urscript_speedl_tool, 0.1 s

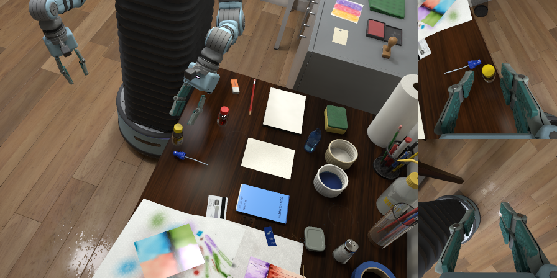R -337 912 930, 25 97 -7, -84 18 -51, 44. L 20 853 734, -34 79 -51, -79 5 62, 47. Camera 1712, 8 79 60, 99 -11 0

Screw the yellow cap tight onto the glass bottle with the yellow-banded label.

speedl(in_tool([0.000, 0.000, 0.000, 0.00, 0.00, 0.00]), a=5) # right
rq_move(162) # right
speedl(in_tool([-0.092, 0.020, 0.015, 0.26, 0.87, -0.14]), a=5) # left
rq_move(139) # left
